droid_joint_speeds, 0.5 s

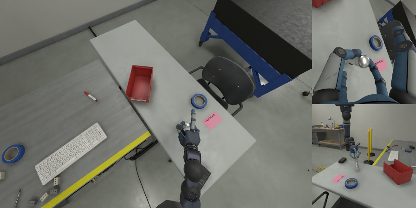R joints 42 -24 135 4 -55 94, 256 -252 903, 58 -58 -57, -74 -66 -8, 23, tips 0 -20 145, 90 0 145, 0 19 145, -91 0 145. Torso joints 383. Base. Camera 246 -33 1527, 31 -22 -93, -58 -81 0

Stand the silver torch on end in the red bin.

[0.06, -0.01, 0.01, -0.10, 0.00, -0.11, 0.71, 0.000, -0.020, 0.002, 0.035, 0.000, -0.020, 0.000, 0.022, 0.002, -0.033, 0.000, -0.020, 0.000, 0.000, 0.000, 0.000]
